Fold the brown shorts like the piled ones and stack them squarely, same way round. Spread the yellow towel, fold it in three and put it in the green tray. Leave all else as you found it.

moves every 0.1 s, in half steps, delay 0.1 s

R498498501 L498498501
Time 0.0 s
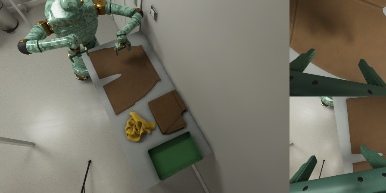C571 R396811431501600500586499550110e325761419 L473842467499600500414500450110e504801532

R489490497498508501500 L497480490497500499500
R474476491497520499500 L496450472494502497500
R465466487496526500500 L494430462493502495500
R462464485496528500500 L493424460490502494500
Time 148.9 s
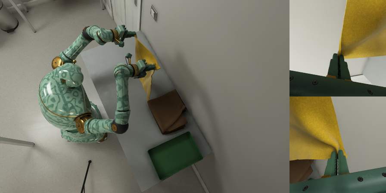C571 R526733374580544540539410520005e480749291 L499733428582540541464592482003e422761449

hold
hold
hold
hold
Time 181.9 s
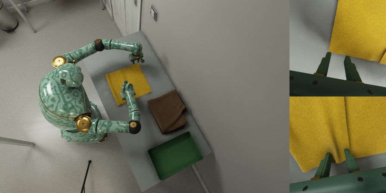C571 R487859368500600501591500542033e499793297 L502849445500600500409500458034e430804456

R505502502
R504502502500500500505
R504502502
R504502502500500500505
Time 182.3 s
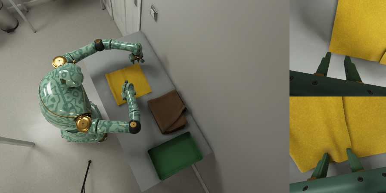C571 R488859368500600500591500542044e499793297 L502849445500600500409500458034e430804456

R505502502
R505502502
hold
hold
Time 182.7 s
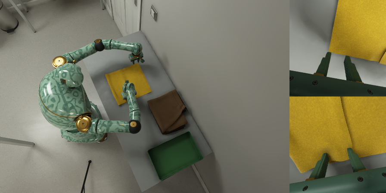C571 R489859369500600500591500542048e499793298 L502849445500600500409500458034e430804456

hold
R500492500
R500480500
R503472501
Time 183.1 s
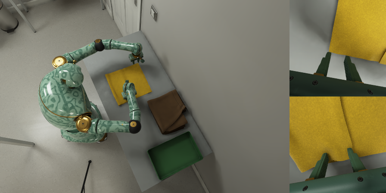C571 R489857369500600500591500542049e499792298 L502849445500600500409500458034e430804456

R508468502500500500497 L497498499
R524468510
R538472515500500500495
R553476521
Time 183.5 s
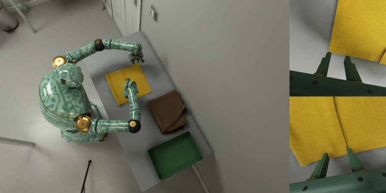C571 R494851371500600501591500542042e499788299 L502849445500600500409500458034e430804456

R562480525499500498497
R565488525
R562494525 L500500500
R562500525 L502504499
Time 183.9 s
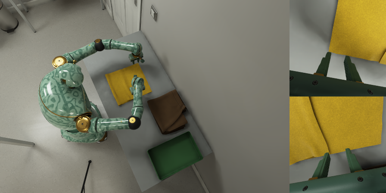C571 R508848376500600500591500542039e499787305 L502849446500600500409500458034e430804456

R565504525500500500495 L502510499
R565506525 L502512499
R564508524 L502512499
R556512521 L502512499
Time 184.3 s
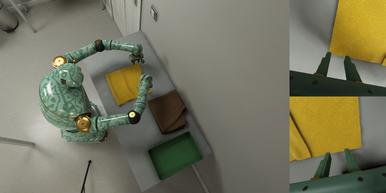C571 R523849382499600500591501542034e498788314 L503852445500600500409500458034e431805455

R548516519 L502514499
R534520515 L502514499
R521524509501500497497 L502512499
R509526504 L502512499
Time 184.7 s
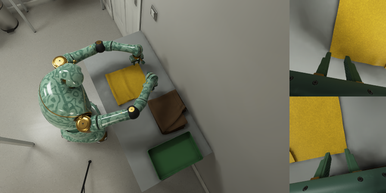C571 R530853385499600500591501542034e497792321 L503855445500600500409500458034e431807454

R505522502 L502512499
R501514502 L500506500
hold
hold
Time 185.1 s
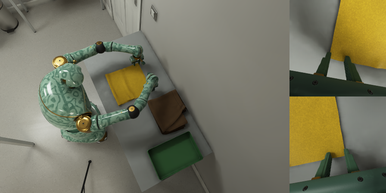C571 R531857385500600500591500541031e497794322 L504857445500600500409500458034e431808454

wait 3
R499504498 L497506499
R499512498 L497512499
R497516499 L500514500
R497514499 L500512500
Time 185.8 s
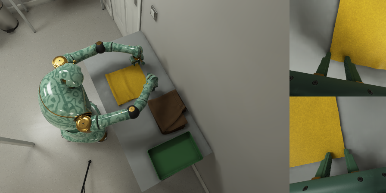C571 R531859385500600500591500541031e497795322 L503859445500600500409500458034e431809454

L499506498
hold
hold
R496502498500500500497 L496504498500500500494
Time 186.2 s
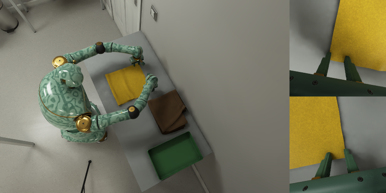C571 R531860385500600501591500542031e497796322 L504860445500600500409500458034e431810454

R495502498500500500490 L494502497500500500490
R495502498 L494502497
R495502496498500501497 L495504498500500500494
R494502497 L495502498
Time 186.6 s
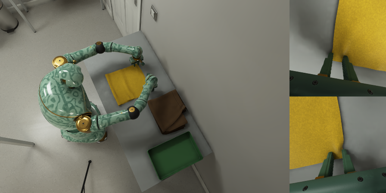C571 R530860385500600501591500542019e497795321 L503860445500600500409500458019e430810455

R494502497500500500494 L495502498500500500494
R494502497 L494504497
R494502497500500500493 L494504497500500500493
R494502497500500500493 L492504498500500500493
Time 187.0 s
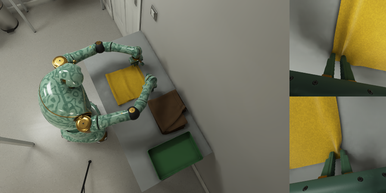C571 R529859385500600501591500542010e497795320 L502859444500600500409500458009e429810456

R495504496500500500495 L493504499500500500495
R496502498498500501495 L495504498501500502495
hold
hold
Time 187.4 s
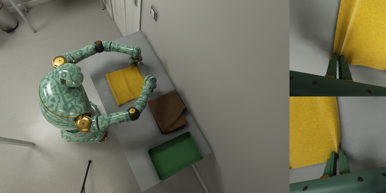C571 R528859384500600500591500542008e497795320 L501859444500600500409500458007e429810457

R499498498 L497498499
R496494498 L497494499
R495488496 L496488500
R495484496500500500500 L495482498
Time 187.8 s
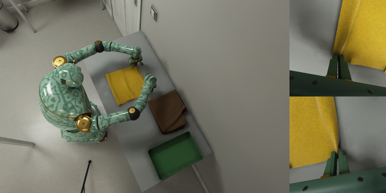C571 R528858384500600500591500542005e498794319 L501859444500600500409500458004e429810457

R493480495 L492476498
R490474494501500497500 L488474495501500497500
R487474493 L485474494
R484476493501500497490 L485476494501500497500
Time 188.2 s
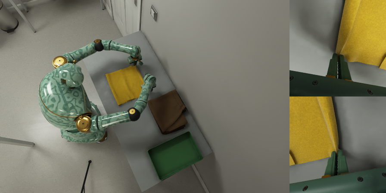C571 R526854383501600501591498542004e498791316 L499854443501600501409501458004e427807460

R486480492501500497500 L485480494
R486482492 L485484494502500499500
R487486493 L487488493502500499500
R490492494500500500500 L491490496
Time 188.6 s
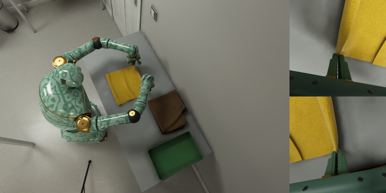C571 R524850382503600501591497542003e498788313 L496850442503600501409503458004e425805462

R494496497 L495494498
hold
hold
R496492498 L495494498
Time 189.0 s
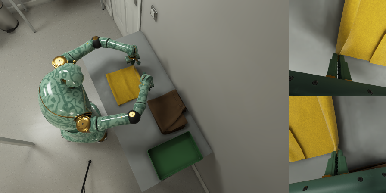C571 R523849381503600501591497542003e498788312 L495849441503600501409503458004e424805463

R491486496 L488486495501500497500
R484480493501500497500 L484480493
R481476490 L479476491
R474472487 L473472488
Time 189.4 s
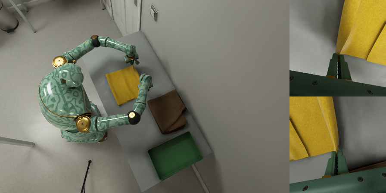C571 R520845380504600502591495542003e498785310 L492846440504600502409505458004e422803465

R470470487500500500500 L470470487
R468470484502500499500 L467470486500500500500
R468474484 L465472483501502497500
R465474483501500497500 L463474484
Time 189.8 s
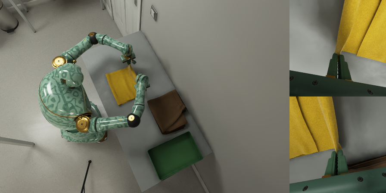C571 R513839377505600503591494542003e498782304 L485839437506600502409506458004e418799469

R462476482 L461476483502500499500e481488515
R462476482501500497500 L461476483501500497500
R460478481501500497500 L461478480501500497500
R460484481501500497500 L461484480501500497500
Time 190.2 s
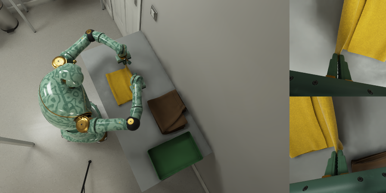C571 R505834373508600504590491542003e497779299 L477835433508600503409508459004e414796472

R460490481501500497500 L460490481501500497500
R462498482501500497500 L460498481501500497500
R461506483501500497500 L460506481
R460512481502500496500 L460512481503500498500
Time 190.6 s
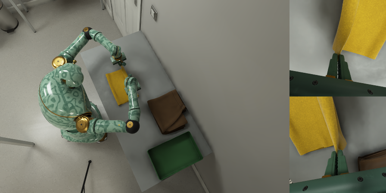C571 R496834369510599505590489542003e496778295 L469834430510599504410511458004e409794475

R460518481 L461516480502500496500
R461520480501500497500 L461520480501500497500
R462522482501500497500 L462522482501500497500
R463524484501500497500 L464524481501500497500
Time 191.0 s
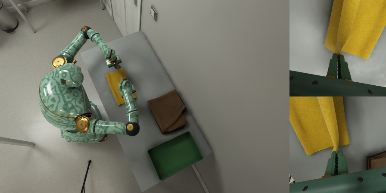C571 R488839365513599506590486542003e497780292 L460839426513599506410514459004e406795477

R466524485501500497500 L466524485
R469526485 L467526486501500497500
R469530485502500499500 L469528485
R473528488 L473528485
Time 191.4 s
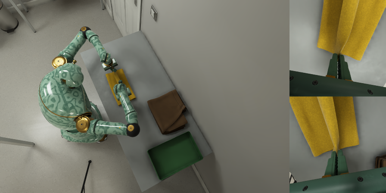C571 R481845362514599507590484541003e497783291 L453845423515599507410516459004e404798479

R479524491501500497500 L480524489502500499500
R484520493501500497500 L484520493
R488514495 L488514495499500498500
R494506497 L492506498
